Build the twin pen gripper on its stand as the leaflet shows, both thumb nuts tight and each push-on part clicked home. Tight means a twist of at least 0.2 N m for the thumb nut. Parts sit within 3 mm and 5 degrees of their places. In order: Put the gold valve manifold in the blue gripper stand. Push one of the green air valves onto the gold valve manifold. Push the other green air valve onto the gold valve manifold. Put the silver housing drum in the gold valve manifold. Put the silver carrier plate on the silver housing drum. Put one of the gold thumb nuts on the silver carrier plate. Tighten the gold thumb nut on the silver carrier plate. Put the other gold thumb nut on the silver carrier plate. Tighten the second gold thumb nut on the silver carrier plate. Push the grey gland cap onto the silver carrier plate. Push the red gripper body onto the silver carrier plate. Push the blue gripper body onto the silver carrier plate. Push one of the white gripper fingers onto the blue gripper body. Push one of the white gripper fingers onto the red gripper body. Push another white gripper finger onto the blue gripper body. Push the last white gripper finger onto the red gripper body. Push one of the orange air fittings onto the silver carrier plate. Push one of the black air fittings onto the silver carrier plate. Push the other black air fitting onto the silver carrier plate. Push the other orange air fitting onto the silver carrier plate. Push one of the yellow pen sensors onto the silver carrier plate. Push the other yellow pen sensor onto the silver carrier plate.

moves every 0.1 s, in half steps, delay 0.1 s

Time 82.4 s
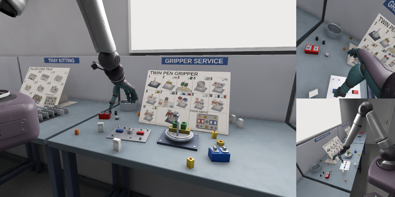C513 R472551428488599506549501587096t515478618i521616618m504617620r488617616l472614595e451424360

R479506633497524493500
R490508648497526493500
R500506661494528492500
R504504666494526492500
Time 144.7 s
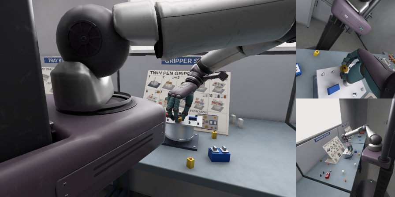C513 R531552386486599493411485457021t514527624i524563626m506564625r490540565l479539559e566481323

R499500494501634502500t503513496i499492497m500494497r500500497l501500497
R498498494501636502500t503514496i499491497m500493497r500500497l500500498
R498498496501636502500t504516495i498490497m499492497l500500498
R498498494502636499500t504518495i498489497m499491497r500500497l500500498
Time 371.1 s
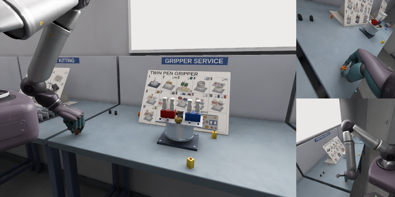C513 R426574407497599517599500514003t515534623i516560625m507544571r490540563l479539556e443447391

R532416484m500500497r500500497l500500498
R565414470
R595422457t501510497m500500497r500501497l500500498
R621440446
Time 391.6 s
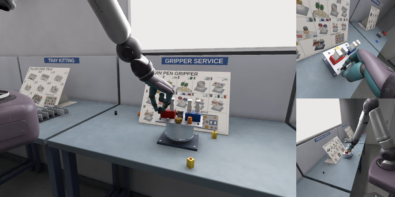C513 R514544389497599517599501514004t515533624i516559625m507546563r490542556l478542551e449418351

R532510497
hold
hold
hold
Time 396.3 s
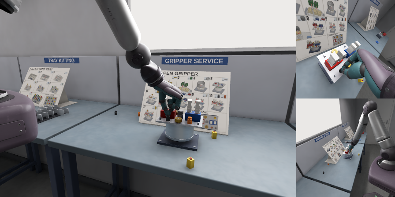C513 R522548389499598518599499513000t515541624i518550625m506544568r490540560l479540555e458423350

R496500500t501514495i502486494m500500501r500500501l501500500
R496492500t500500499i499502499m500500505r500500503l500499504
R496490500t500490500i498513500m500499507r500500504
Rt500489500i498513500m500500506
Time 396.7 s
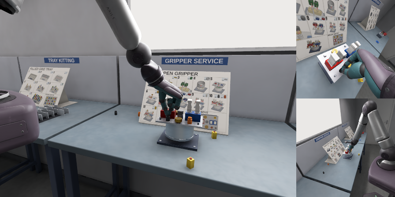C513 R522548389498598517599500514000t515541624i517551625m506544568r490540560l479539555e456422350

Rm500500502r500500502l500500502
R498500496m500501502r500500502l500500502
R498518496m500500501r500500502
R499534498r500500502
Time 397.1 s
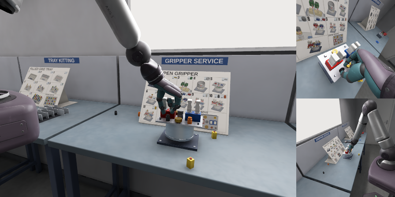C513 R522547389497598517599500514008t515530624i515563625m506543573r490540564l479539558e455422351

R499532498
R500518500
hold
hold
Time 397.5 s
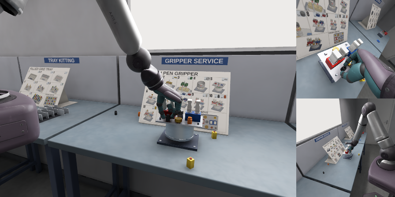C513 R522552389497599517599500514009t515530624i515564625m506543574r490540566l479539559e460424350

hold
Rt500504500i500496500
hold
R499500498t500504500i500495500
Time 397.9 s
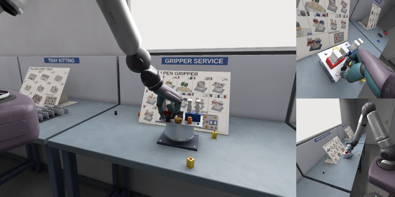C513 R522552389497598517599500514006t515531624i515562625m506543574r490540566l479539559e460424350

Rt500504500i500500499
Rt501506498i501492497m500500499
Rt502513495i503485494m500500497r500500497l501501498
Rt502519492i504478492
Rt502519493m500500497r500500497l501500497
Ri503480492m500500497r500500497l500500498
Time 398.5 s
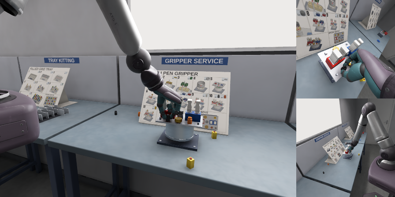C513 R522552389497598517599500514002t515534623i517559625m507544572r490540563l479540557e460424350

Rm500500497l500500498
Rm500500497r500500497l500500498
hold
Rm500500497r500500497l500501498
hold
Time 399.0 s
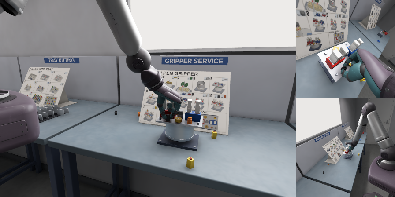C513 R522552389498598517599500514002t515534624i517559625m507544568r491540560l479540555e460424350

Rt503518493i503481492m500500497r500501498l500501498
R499496498i502482493m500500497l500501498
R499494498t503516494i502483493m500501498r499501499
Ri502483494m500501498r499501499l500501499
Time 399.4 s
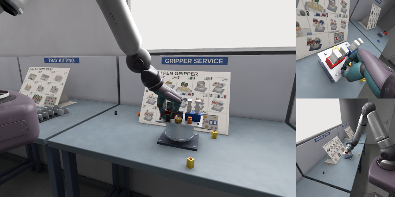C513 R522552389497598517599500514002t515534623i517559625m507544564r491541557l479541552e460424350

R499494498i503484494
R499494498r500502499
hold
Rt502515495
hold
R499496498
R499498498t502512497i501488496
Rt501504499i501496499
Rt500499500i500501500
R499500498t500497500i500503500
hold
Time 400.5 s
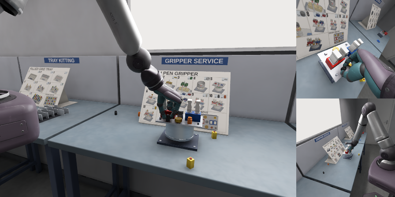C513 R522552389498598517599500514005t515533624i516560625m507545563r490543556l478542551e460424350

hold
Ri500501500m500500501r500500501l500500501
Rm500499505r500498504l501498503
Ri499501500m500499504r500499503l500499503
Rt500499500m500499507r500498506l501498505
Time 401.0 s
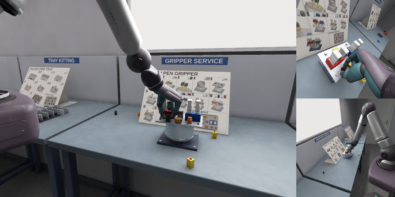C513 R522552389498598517599500514008t515531624i516563625m507544564r490542557l478541552e460424350

Rm500500505l500499503
Rr500500504
R498496496m499501503r500500502l500500502
R499478498r500500502
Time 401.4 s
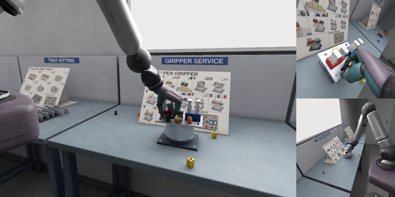C513 R522552389497598517599500514009t515530624i515564625m507543570r490540563l478539557e460424350

R499456498m500500502r500500502
R497428499m500500502r500500502l500500501
R494410502t500497500i500503500
R485408515500498500500l501500501
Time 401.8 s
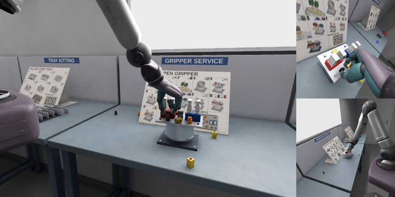C513 R522546389498598517599500514009t515530624i515564625m506544573r490541566l478539558e454421351

R473416533497496499500
R464428544e390492547
R446446567496494500500e395502549
R427468588496494500500
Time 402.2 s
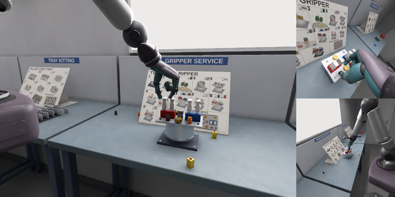C513 R518531394498599516599500515013t514527624i515566625m506544574r490541566l479539559e435417358

R409492608496492500500
R403508620495492498500
R402516621493490499500
R401520619493490499500
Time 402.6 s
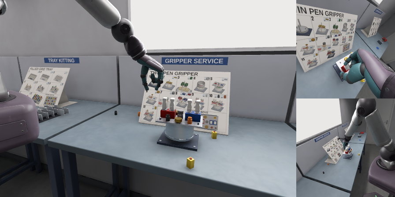C513 R505528410497599514598500519013t515527624i515566625m506544574r490541566l479539559e417421369

R401520619493490499500
R401522619495490498500
R403520620495488498500
R403520618495488498500
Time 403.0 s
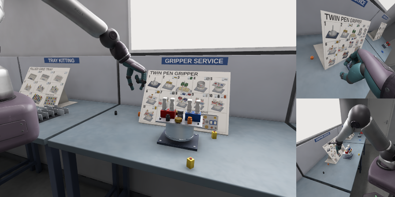C513 R488532431498600509597500525013t515527624i515566625m506544574r490541566l479539559e399432380

R403522618493490499500
R403524618493490499500
R407536614495490498500e447588538
R411554608495490498500
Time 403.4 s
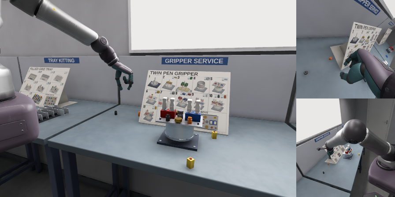C513 R472536452498600505595500531013t515527624i515566625m506544574r490541566l479539559e387445387

R426582591496492500500
R439604572496492500500
R461612545497494499500
R478606525499494498500
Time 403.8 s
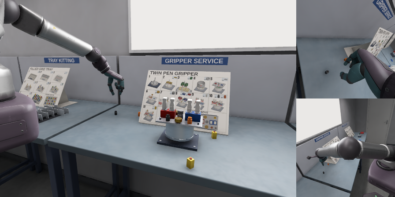C513 R459545468499600502594500535013t515527624i515566625m506544574r490541566l479539559e381461394

R489586511500496500500
R497566503500496500500
R500540500
hold
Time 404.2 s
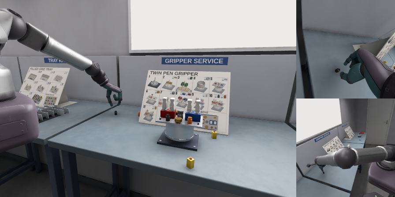C513 R455564473500600500592500538013t515527624i515566625m506544574r490541566l479539559e381472398

hold
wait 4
R500496496
hold
hold
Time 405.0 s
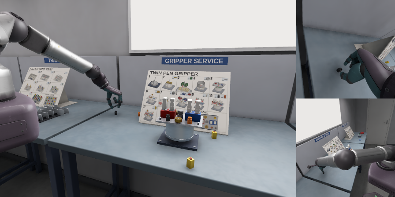C513 R455567473500600500592500539013t515527624i515566625m506544574r490541566l479539559e382473399

R501498497
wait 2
R503512497
R503526497
R503538497
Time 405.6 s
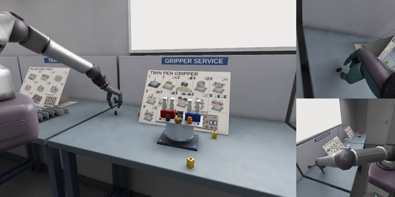C513 R455568473500600500592500539013t515527624i515566625m506544574r490541566l479539559e382473399

R502538499t500505500i500496500
R501530497
R501520497i500495500
R501512497t500504500i500495500
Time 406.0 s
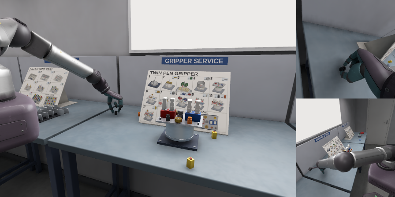C513 R456574473500600500592500539008t515531624i515563625m506544574r490541566l479539559e382478400

Ri500495500
Rt500501500i500497500
Rt501503499i501496499r500500499
Rt501508498i501492497m500500497r500500497l500500498
Rt502511497i502489496
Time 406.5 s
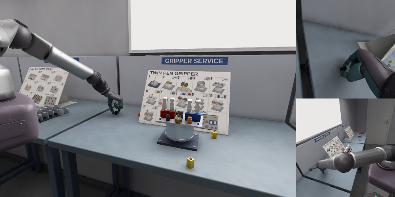C513 R456575473500600500592500539005t514532624i515560626m506544574r490541566l479539559e383479401

Rm500500497r500500497l500500497
R500494496t502512497i502490497m500500497r500500497
R500476496m500500497r500500497l501501498
R501452497m500500497r500500497l501501498
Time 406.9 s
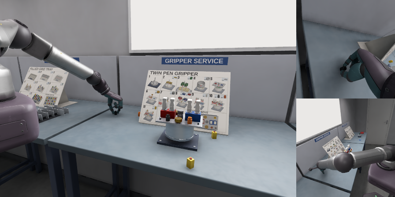C513 R456575473500600500592500539004t515533624i516559625m506544571r490540563l479540557e383479400

R499420498e492458486
R501394497i501488496m500500497r500500497l500500498
R500368496
R501350493t501510497m500500497r500501497l500500498
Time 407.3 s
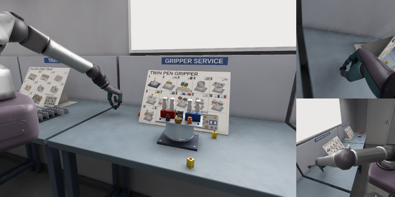C513 R456567473500600500592500539003t515534624i516560626m506544568r490540560l479540554e381472398

R504338485
R509336475i502489496m500500497l500501498
R514340457m500501498r499501499e497412447
R521352437
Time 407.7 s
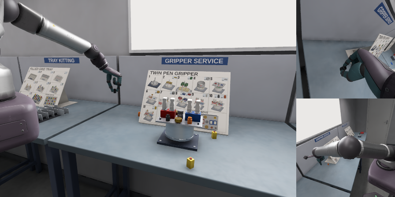C513 R456538472500600500592500539004t515533624i516559625m506544564r491541557l479541552e381456391

R533382405
R542418380
R552460358
R559490348
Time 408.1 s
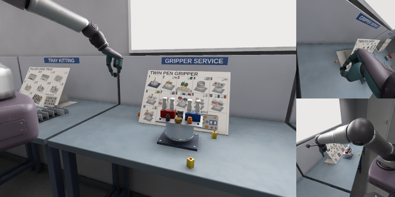C513 R461516458500600500592500539004t515533624i516559625m506545563r490542556l478541551e381440379

R571508350
R582516356
R597516365
R607518374
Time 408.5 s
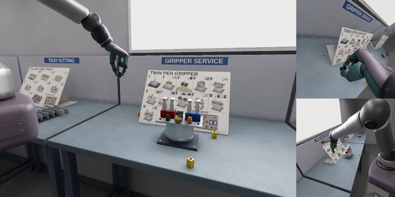C513 R472516433500600500592500539004t515533624i516559625m506545563r490542556l478541551e386427368

R618518384
R624518394
R628516404e620474486
R630516414e619484488
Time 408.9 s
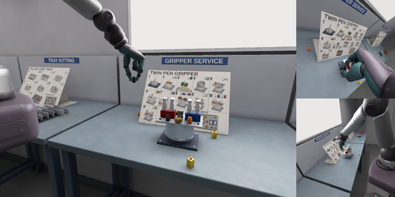C513 R491519412499600500592501539004t515533624i516559625m506545563r490542556l478541551e404418362

R629516421
R629516425
R629516425
R633518425
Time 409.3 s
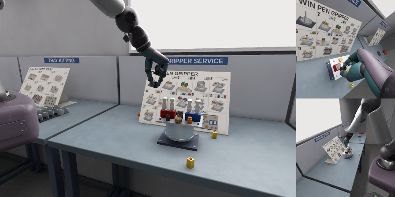C513 R513522399499600500592501539004t515533624i516559625m506545563r490542556l478541551e424416360

R633530425
R630548429
R612568437
R583584451
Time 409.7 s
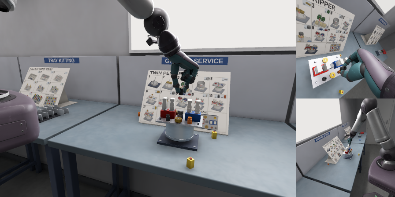C513 R533526388499600499592501539004t515533624i516559625m506545563r490542556l478541551e446419355

R551588467
R525576483
R509554492
R501528497t500511496r500501499
